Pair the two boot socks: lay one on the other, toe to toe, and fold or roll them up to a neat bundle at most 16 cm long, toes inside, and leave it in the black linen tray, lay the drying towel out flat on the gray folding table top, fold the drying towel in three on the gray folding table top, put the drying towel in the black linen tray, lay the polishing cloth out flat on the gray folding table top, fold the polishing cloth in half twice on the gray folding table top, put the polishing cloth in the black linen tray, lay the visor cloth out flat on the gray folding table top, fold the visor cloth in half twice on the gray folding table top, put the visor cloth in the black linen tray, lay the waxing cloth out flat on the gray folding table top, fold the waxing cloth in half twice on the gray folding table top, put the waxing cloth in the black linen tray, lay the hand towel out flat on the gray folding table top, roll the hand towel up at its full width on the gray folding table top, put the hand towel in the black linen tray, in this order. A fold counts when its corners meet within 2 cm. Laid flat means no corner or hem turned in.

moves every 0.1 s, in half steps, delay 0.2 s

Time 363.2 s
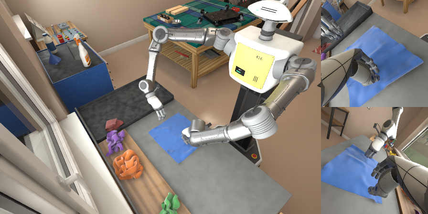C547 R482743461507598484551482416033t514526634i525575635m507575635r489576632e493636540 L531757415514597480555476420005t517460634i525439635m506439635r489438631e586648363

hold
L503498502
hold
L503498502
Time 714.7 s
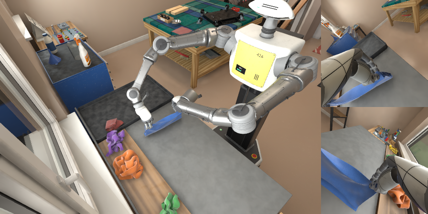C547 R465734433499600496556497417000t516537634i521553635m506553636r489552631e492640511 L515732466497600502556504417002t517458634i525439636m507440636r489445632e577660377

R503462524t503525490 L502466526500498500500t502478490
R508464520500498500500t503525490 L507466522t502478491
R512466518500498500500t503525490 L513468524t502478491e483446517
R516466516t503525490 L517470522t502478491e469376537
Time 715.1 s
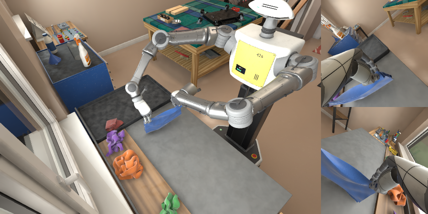C547 R465726438499600497557498418000t516537634i521553635m506553636r489552631e492633516 L515725472497600502557503418002t517458633i525439636m507440636r489445632e574654381

R520468517500498500500t503525490 L519468518500498500500t502478490e471346555
R525470520t503525490e504474512 L520468517500496500500t502477490e484372557
R529470521501498498500t503525490 L526470518500496500500t502477490e493404551
R530472516501498498500t503525490 L530474516t502478491
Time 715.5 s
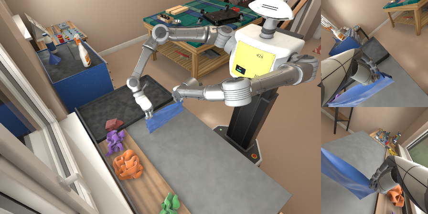C547 R468720442499600497558498418000t516537634i521553635m506553636r489552631e492627522 L517719476497600502558503419002t517458634i525439636m507440636r489445632e569631389

R526476511500498500500t503525490e502492518 L527478514500498500500t502478491
R520486509500498500500t503525490 L520486509t502478491
Rt503525490 Lt502478490
Rt503525490 Lt502477490
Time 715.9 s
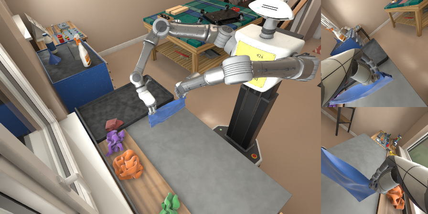C547 R473715445499600497559498419000t516537634i521553635m506553636r489552631e493621527 L522714480497600502559503420002t517458634i525439636m507440636r489445632e568613399

Rt503525490 L503498500t502477490
Rt503525490 Lt502478491
Rt503525490 Lt502478491
Rt503525490 Lt502478491
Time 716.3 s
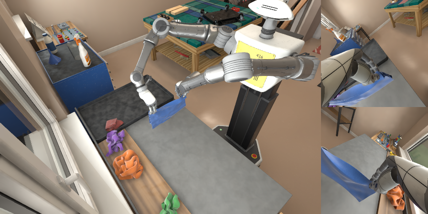C547 R473715446500600497559498419000t516537634i521553635m506553636r489552631e494621528 L523714480497600502559503420002t517458634i525439636m507440636r489445632e568611400

Rt503525490 L506498502t502478490
Rt503525490 Lt502477490
Rt503525490 Lt502477490
Rt503525490 Lt502478491
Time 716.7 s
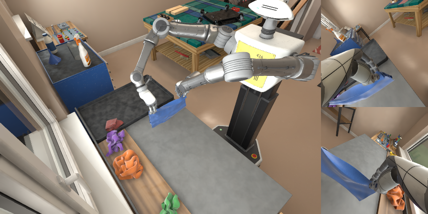C547 R473715446500600497559498419000t516537634i521553635m506553636r489552631e494621528 L523714480497600502559503420002t517458634i525439636m507440636r489445632e568610400

Rt503525490 Lt502478491
Rt503525490 Lt502478490
Rt503525490 Lt502478490 B500499500
Rt503525490 Lt502477490 B500494500
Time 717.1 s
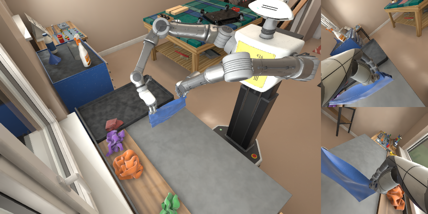C547 R473715446500600497559498419000t516537634i521553635m506553636r489552631e493621528 L523714480497600502559503420002t517458634i525439636m507440636r489445632e568610401

Rt503525490 L504498501t502478491 B500487500
Rt503525490 Lt502478491 B500479500
Rt503525490 Lt502478491 B500471500
Rt503525490 Lt502478491 B500464500
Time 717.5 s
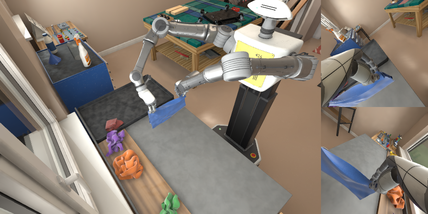C547 R472714448499600497559498419000t516537634i521553635m506553636r489552631e492621530 L521714483497600502559503420002t517458634i525439636m507440636r489445632e567610403

Rt503525490 Lt502477490 B500458500
Rt503525490 Lt502477490 B500452500
Rt503525490 Lt502478490 B500447500
Rt503525490 Lt502478490 B500443500
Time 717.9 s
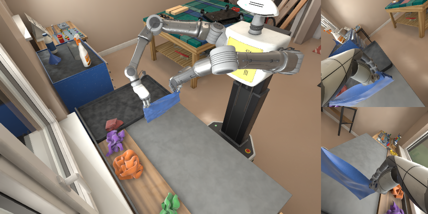C547 R462715462500600497559498419000t516537634i521553635m506553636r489552631e484621542 L511714496497600502559503420002t517458634i525439636m507440636r489445632e558610415

Rt503525490 Lt502478491 B500440500
Rt503525490 Lt502478491 B500438500
Rt503525490 Lt502478491 B500437499
Rt503525490 Lt502477491 B500437499
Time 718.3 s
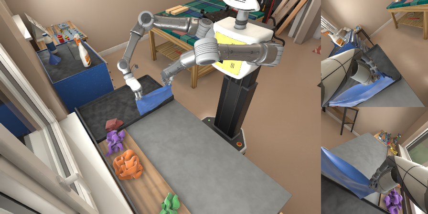C547 R447715482500600497559498419000t516537634i521553635m506553636r489552631e470621561 L497714516497600502559503420002t517458634i525439636m507440636r489445632e544610434

Rt503525490 Lt502477491 B500438500
Rt503525490 Lt502477490 B500441500
Rt503525490 Lt502477490 B500444500
Rt503525490 Lt502477490 B500448500
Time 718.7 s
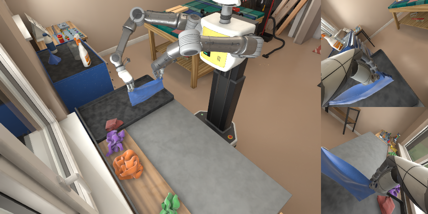C547 R432715503500600497559498419000t516537634i521553635m506553636r489552631e454621583 L481714538497600502559503420002t517457634i525439636m507440636r489445632e528610455

Rt503525490 Lt502477490 B500453500
Rt503525490 Lt502477490 B500459500
Rt503525490 Lt502477490 B500465500
Rt503525490 Lt502477490 B500473500
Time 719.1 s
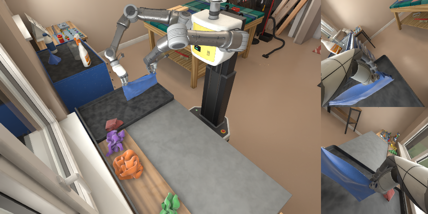C547 R419715521500600497559498419000t516537634i521553635m506553636r489552631e441621601 L469714555497600502559503420002t517457634i525439636m507440636r489445632e515610473

Rt503525490 Lt502477490 B500481500
Rt503525490 Lt502477490 B500488500
Rt503525490 Lt502477490
Rt503525490 Lt502477490
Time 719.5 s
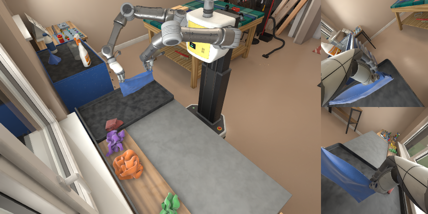C547 R413715529500600497559497419000t516537634i521553635m506553636r489552631e434621610 L463714563497600501559503420002t517457634i525439636m507440636r489445632e508610483

Rt503525490 Lt502477490
Rt503525490 Lt502477490
Rt503525490 Lt502477490
Rt503525490 Lt502477490
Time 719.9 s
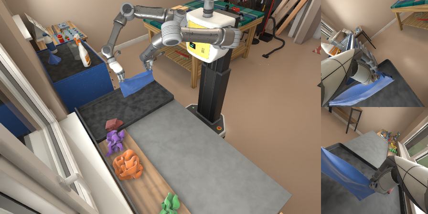C547 R413715529499600497559498419000t516537634i521553635m506553636r489552631e433621611 L463714563497600502559503420002t517457634i525439636m507440636r489445632e508610484

Rt503525490 Lt502477490
Rt503525490 Lt502477490
Rt503525490 Lt502477490
Rt503525490 Lt502477490
